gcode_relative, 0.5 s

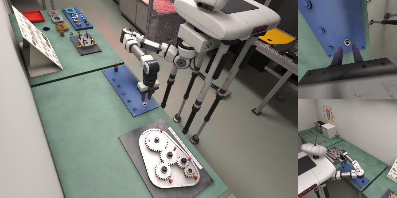R 553 95 56, 0 -1 -100, -100 6 0, 29. Base. Camera 1021 680 832, -45 -53 -72, -84 53 13

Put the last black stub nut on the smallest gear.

G91 G1 X-0.4 Y-0.8 Z-6.3 A0.1 B-0.2 C0.3 S29.2
